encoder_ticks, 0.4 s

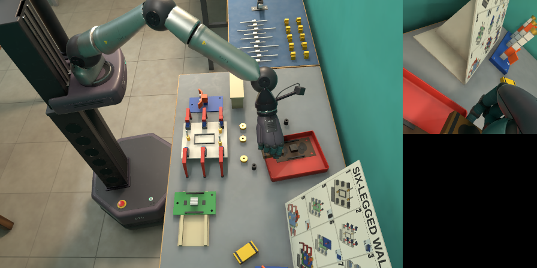R joints 20 63 -17 55 -24 50 80, 626 -398 91, -1 1 -100, -2 -100 0, 18, tips 15 24 124, 15 68 125, 7 45 63, -10 43 56, -22 42 51. Torso joints 681. Base. Camera 426 -919 972, -2 58 -81, 98 -13 -12
2271,2767,1857,2672,1772,2614,2954,18,15,24,124,15,68,125,7,45,63,-10,43,56,-22,42,51,681,0,0,2048

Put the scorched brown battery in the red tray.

2306,2896,1876,2477,1787,2659,2916,3,16,35,122,17,57,122,7,45,64,-11,43,55,-22,42,51,681,0,0,2048
